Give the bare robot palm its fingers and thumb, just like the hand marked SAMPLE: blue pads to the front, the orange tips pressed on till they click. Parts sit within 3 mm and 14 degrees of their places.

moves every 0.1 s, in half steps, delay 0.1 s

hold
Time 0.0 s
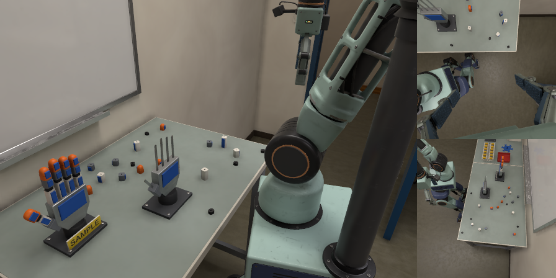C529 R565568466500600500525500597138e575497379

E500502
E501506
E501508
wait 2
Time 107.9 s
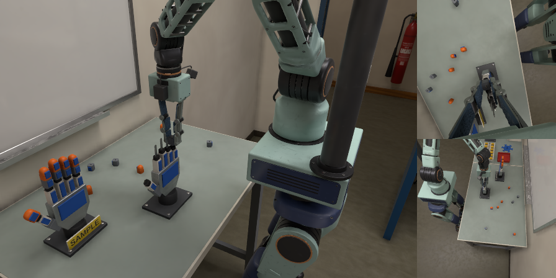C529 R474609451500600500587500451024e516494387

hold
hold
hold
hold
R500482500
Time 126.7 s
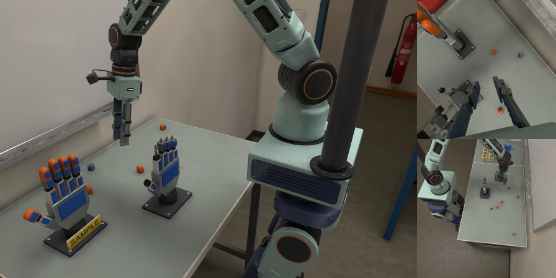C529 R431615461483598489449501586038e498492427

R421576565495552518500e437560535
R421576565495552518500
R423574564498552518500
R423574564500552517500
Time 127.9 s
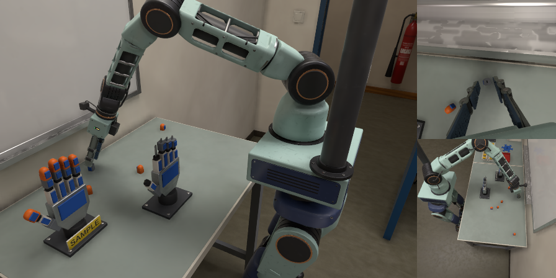C529 R400647485460591505513500599038e476523439

R493514500
R487526502
R487532502
R487526502
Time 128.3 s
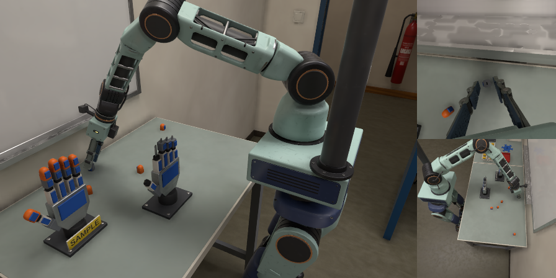C529 R398651486460591505513500599038e474527440

R493516500
hold
hold
hold
R500500500500500500462
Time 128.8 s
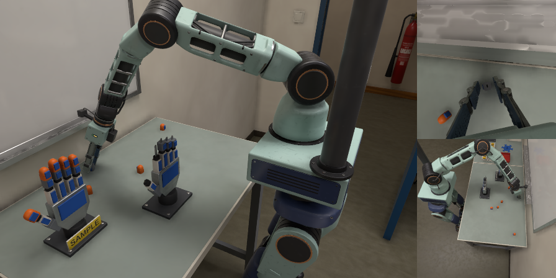C529 R397653486460591505512500599038e473529440

hold
hold
hold
hold
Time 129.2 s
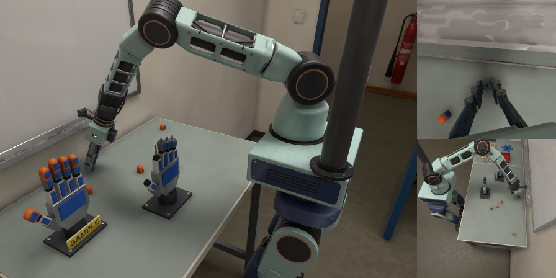C529 R397653486460591505512500599022e473529440

hold
R503492501
R511476498
R525456488500494500500
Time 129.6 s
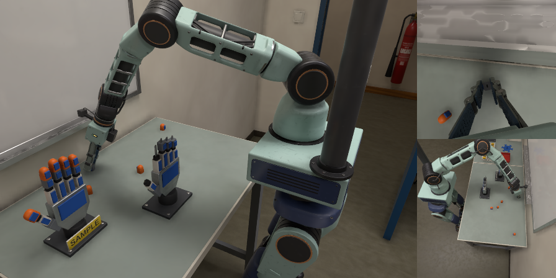C529 R397652486460591505512500599021e474526440

R543438474500484500500
R559428463499474498500e544414497
R572424449499464498500e554410495
R576424442499460498500
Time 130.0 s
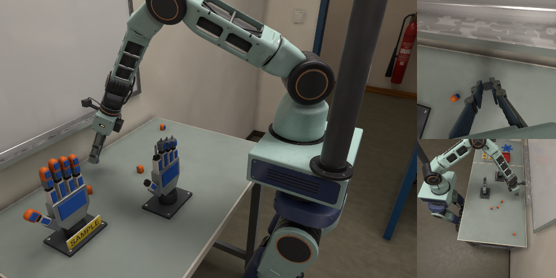C529 R407639479459591500498499600021e484508440

R578426440499458498500
R578426440498458497500
R576426442498458497500
R578424440499456498500e574434484
